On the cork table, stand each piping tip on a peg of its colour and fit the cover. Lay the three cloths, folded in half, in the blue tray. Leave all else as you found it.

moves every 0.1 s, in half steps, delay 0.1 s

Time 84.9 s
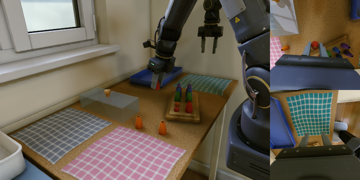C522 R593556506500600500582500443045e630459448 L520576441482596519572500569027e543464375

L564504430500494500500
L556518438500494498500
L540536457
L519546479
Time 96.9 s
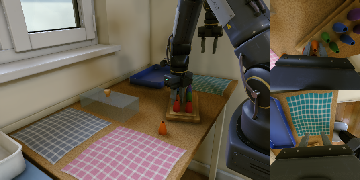C522 R593556506500600500582500443045e629459448 L539593435500600500587500550027e539472387

L500504500
L500498500
hold
hold
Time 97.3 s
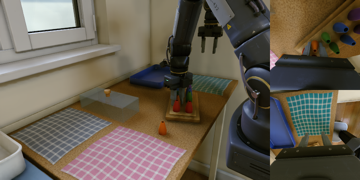C522 R593556506500600500582500443045e629459448 L539593435500600500587500550027e539472387

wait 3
L500498500500500500515
L500498500500500500509
hold
hold
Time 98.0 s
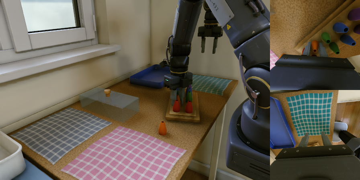C522 R593556506500600500582500443045e630459448 L539593435500600500587500550029e539472387

hold
hold
hold
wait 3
L500486498
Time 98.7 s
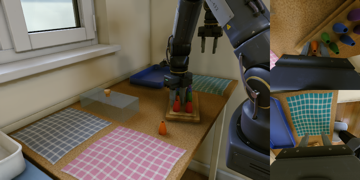C522 R593556506500600500582500443045e630459448 L539593435500600500587500550036e539472387

L500472498
L500454498
L501442496500500500504
L493438486
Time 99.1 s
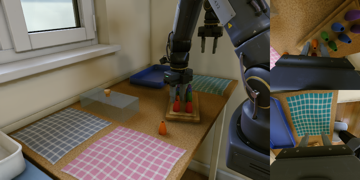C522 R593556506500600500582500443045e630459448 L539588435500600500587500550036e540470384

L484446470500498500505
L469470446500494500500
L457492423500492500508
L453504414500492500500
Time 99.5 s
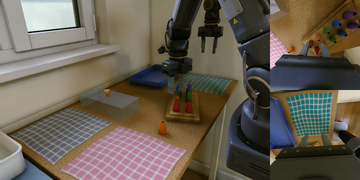C522 R593556506500600500582500443045e630459448 L536578429500600500586500551041e540464373

L454504408500492500503
L458506411500492500500
L459508413500492500500
L460512420500492500500
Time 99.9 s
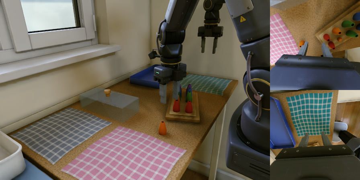C522 R593556506500600500582500443045e629459449 L526579411500600501583500556048e537462360

L464520429500494500500
L474544449498496500500
L487566475
L500572492
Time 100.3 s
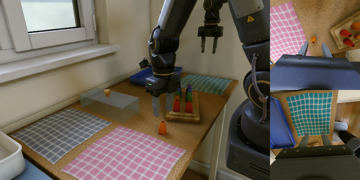C522 R593556506500600500582500443045e629459449 L519582398500600501580499560048e535462354

L504562499
L504548499
L502536498
L500518498
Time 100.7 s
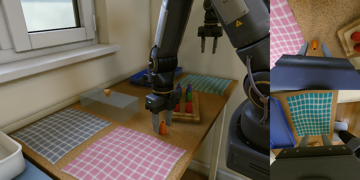C522 R593556506500600500582500443045e630459448 L519598396500600500580500560048e529468366

hold
hold
hold
hold
L500498498500500500496
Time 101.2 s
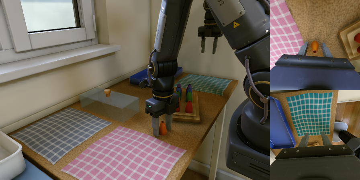C522 R593556506500600500582500443045e630459448 L519600396500600500580500560048e528469368

hold
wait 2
L500500500502500500496
hold
L502500498500500500496
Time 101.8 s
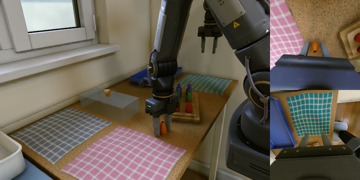C522 R593556506500600500582500443045e630459448 L519600396500600500580500560040e528469368

hold
L502498498500500500496
L500498498
L500498498500500500496
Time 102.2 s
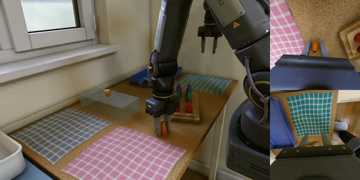C522 R593556506500600500582500443045e630459448 L519600396500600500580500560032e528469368

hold
L500500498500500500496
hold
L500500498500500500496
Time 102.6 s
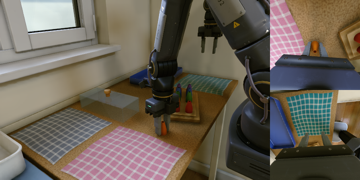C522 R593556506500600500582500443045e630459448 L519600396500600500580500560027e528469368

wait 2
L502486500
L502472500
L502454498
L501440496
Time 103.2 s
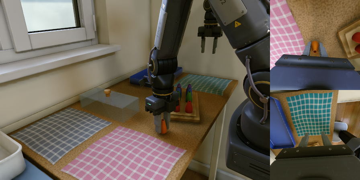C522 R592556506500600500582500443045e629459448 L519597396500600500580500560027e529467365

L501422496
L506416499
L522434519500502500500
L540458543500504500500
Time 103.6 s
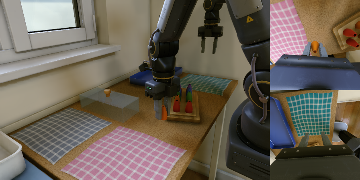C522 R593556506500600500582500443045e629459449 L519585396500600500580500560027e536461352

L554482563500506500500
L561494570500508500500
L564498573500508500500
L566500574500508500500
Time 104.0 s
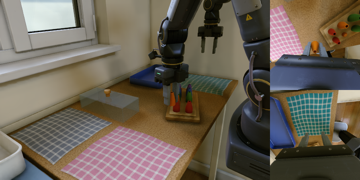C522 R593556506500600500582500443045e629459449 L529577407500600500582500557027e539460356

L566502574502506500500
L564504571502506498500
L559512566500506498500
L551522558500506500500
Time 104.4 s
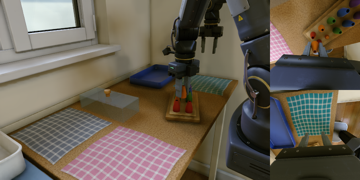C522 R593556506500600500582500443045e629459448 L542578423500600500585500552027e542462369

L533534538
L517542518502502500500
L505540505
L502532500
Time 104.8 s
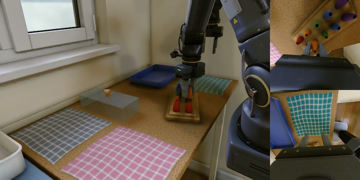C522 R593556507500600500582500443045e630459448 L550584432500600500587500550027e545466381

L500516498
hold
hold
hold
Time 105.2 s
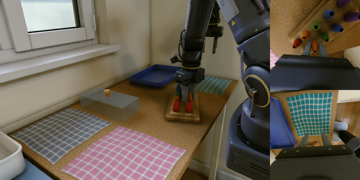C522 R593556506500600500582500443045e630459448 L550589432500600500587500550027e545468385

L500500498
L501504496
L501508496
L501510496
L500510498
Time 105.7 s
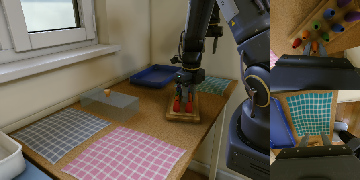C522 R593556506500600500582500443045e630459448 L550590432500600500587500550027e545468385

L502508498
L502508498
L500508502
L500508500
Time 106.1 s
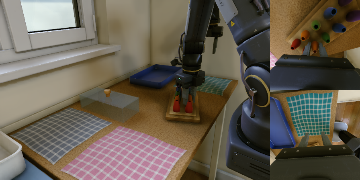C522 R593556506500600500582500443045e630459448 L550591432500600500587500550027e545469387

L498504500
L498504500
L500504500
hold
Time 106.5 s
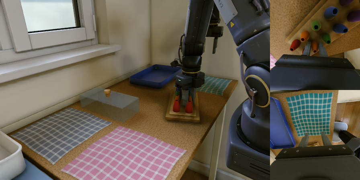C522 R593556506500600500582500443045e629459448 L550593432500600500587500550027e545470388

L500498498
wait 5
L500500500500500500514
L500500500500500500509
hold
hold
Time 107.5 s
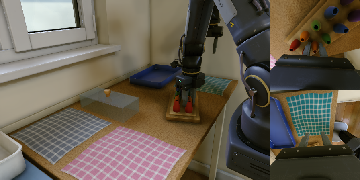C522 R593556506500600500582500443045e630459448 L550593432500600500587500550027e545470388

hold
hold
hold
hold
L500484498
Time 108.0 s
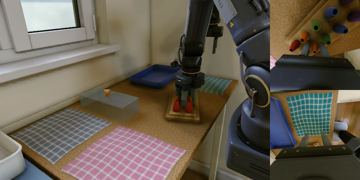C522 R593556506500600500582500443045e630459448 L550593432500600500587500550036e545470388

L500470498
L500454500
L500442498
L496428499
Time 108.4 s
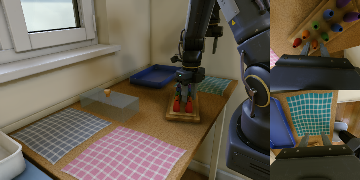C522 R593556506500600500582500443045e630459448 L550588433500600500587500550036e545468384

L490424500500496500500
L474442505500482500500
L459468508500470500500
L450486506500462500500
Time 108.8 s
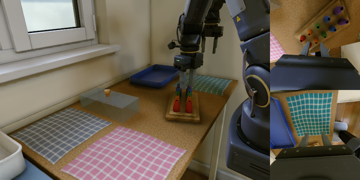C522 R593556506500600500582500443045e629459449 L546574433500600500582500557036e545463375

L446492503500462500503
L444494502500462500500
L442494504500462500505
L444494504500462500500
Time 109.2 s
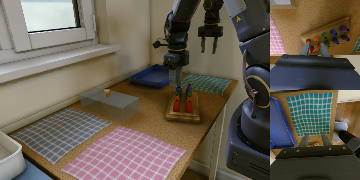C522 R593556506500600500582500443045e629459449 L535572435500600500564500577036e543463374

L446492505500462500503
L448494505500462500500
L448494505500462500500
L444492504500462502500
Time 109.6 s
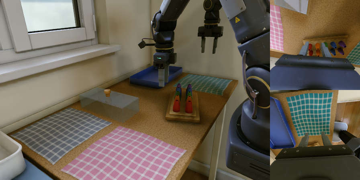C522 R593556506500600500582500443045e630459448 L524571436500600500540500592043e541465375

L442490502502462502503
L442490504502460500500
L443494506500462500500
L443494508500462500500
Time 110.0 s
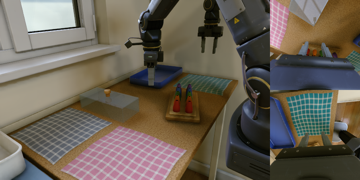C522 R593556506500600500582500443045e630459448 L512569437500600500513500599046e539466377

L445494509500462500504
L447492509500462500500
L449494509500462500500
L446492511502462502500
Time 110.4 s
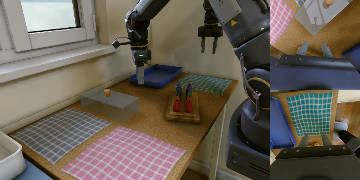C522 R593556506500600500582500443045e630459448 L500568440500600500486500599050e536470381

L445492509502460502500
L445492507500462500500
L446494505500462500505
L446494505500462500500
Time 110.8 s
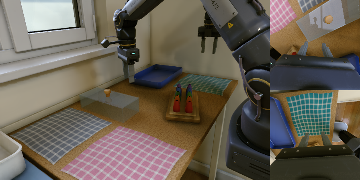C522 R593556506500600500582500443045e630459448 L489567442500600500459500591050e533474385

L448494505500462500500
L448492505500462500500
L444494504502462502505
L442494504502462502497
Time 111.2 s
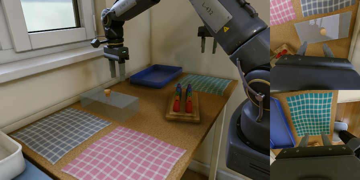C522 R593556506500600500582500443045e630459448 L477565443500600500435500576055e529480389

L448500505500464500500
L460514504500474500500
L477528501500486500500
L490534500
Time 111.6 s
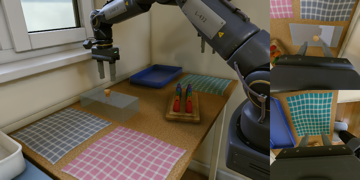C522 R592556506500600500582500443045e630459448 L467567444500600500420500561052e524487393

L498532500502498500500
L502520500
hold
L500498498
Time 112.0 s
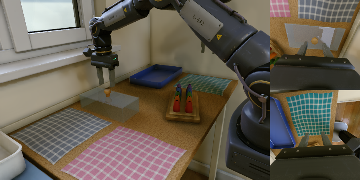C522 R593556506500600500582500443045e630459448 L467573444500600500419500559052e522490394

hold
hold
L500504498
L502508498
L503514497
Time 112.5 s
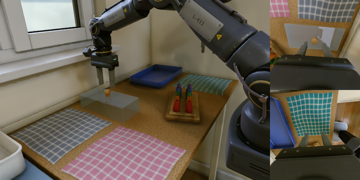C522 R593556506500600500582500443045e630459448 L467573444500600500419500559052e522490394

L501518496
L499526496
L497530497
L498528498
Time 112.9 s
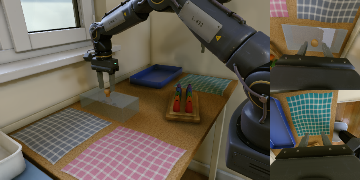C522 R593556506500600500582500443045e630459448 L466578444500600500419500559052e522491395

L500522498
L503516497
L501510496
L500504498
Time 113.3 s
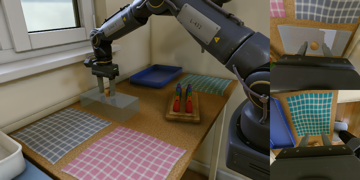C522 R593556506500600500582500443045e630459448 L466582444500600500419500559052e521493396

hold
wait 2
L500498498500500500491
hold
hold
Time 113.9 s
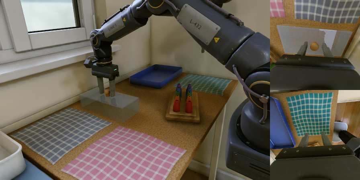C522 R593556506500600500582500443045e630459448 L466583444500600500419500559052e521494396

L500498498500500500491
L500498498500500502491
L502500498500500502491
L502498498500500500491
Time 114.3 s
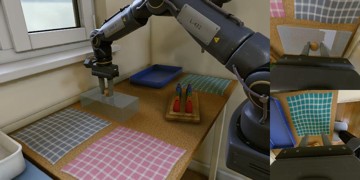C522 R593556506500600500582500443045e630459448 L466583444500600500419500559029e521494396

L500498498500500500491
hold
hold
L500498498500500500491
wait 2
L502488498
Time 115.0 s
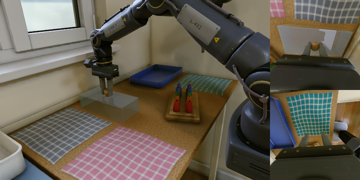C522 R593556506500600500582500443045e630459448 L466583444500600500419500559027e521494396

L502476498
L502460498
L507452497
L521448498500508500500
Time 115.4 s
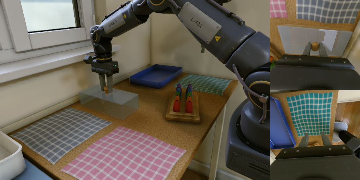C522 R593556506500600500582500443045e630459448 L466579444500600499419500559027e521492395

L535452499500516500500
L549460500500522500500
L558468498500526500500
L564476497500530498500
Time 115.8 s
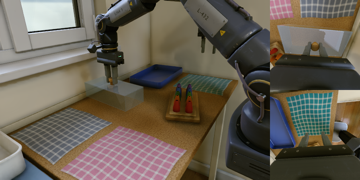C522 R593556506500600500582500443045e630459448 L472570444499600500426500567027e526485392

L566480498500530500500
L566480498500530500500
L570478497500530500500
L568476496500530500500
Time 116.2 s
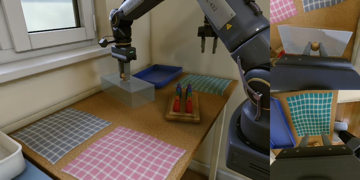C522 R593556506500600500582500443045e630459448 L488566444499600500444499583027e533476388

L570476499500530498500
L567478500500530498500
L567480500500530500500
L566486500500528500500
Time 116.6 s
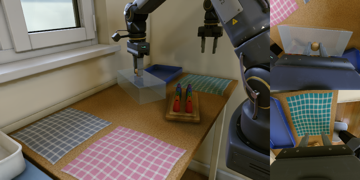C522 R593556506500600500582500443045e630459448 L502562444500600500463500593027e539470384

L567490500500530500500
L570494499500530500500
L572494497500528500500
L577496496498528498500
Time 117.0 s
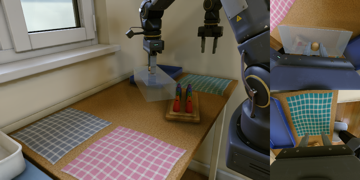C522 R593556506500600500582500443045e630459448 L516560444499600500484499599027e544466380

L577496496500530500500
L576496498500530500500
L578494500500530500500
L578494500500530498500
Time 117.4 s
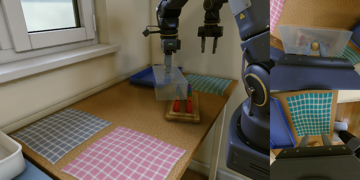C522 R593556506500600500582500443045e630459448 L532560444500600500506500600027e549463378

L576496500500528500500
L562504499500522500500
L543512499500516500500
L519518498500508498500
